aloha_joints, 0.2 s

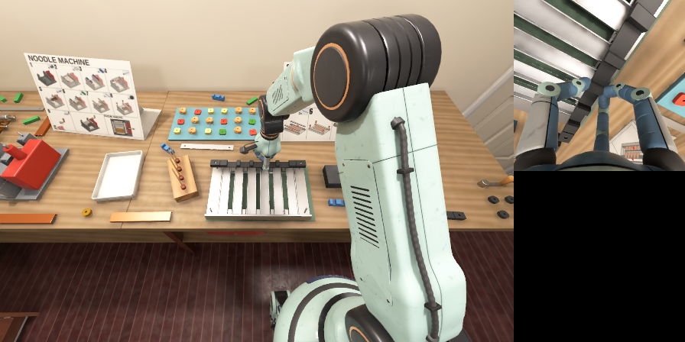R joints -18 40 99 5 38 15, 489 181 51, -2 7 -100, 100 -2 -2, 15, tips 0 -22 145, 5 11 140, -5 12 140. Torso joints 321. Base. Head 0 57. Camera 37 210 696, 54 0 -84, 0 -100 0
[-0.318, 0.695, 1.722, 0.082, 0.659, 0.269, 0.11, 0.000, -0.022, 0.145, 0.005, 0.011, 0.140, -0.005, 0.012, 0.140, 0.321, 0.000, 0.000, 0.000, 0.001, 1.002]

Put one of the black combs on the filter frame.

[-0.319, 0.706, 1.727, 0.083, 0.645, 0.269, 0.11, 0.000, 0.010, 0.125, -0.017, -0.009, 0.118, 0.016, -0.009, 0.119, 0.321, 0.000, 0.000, 0.000, 0.002, 1.001]
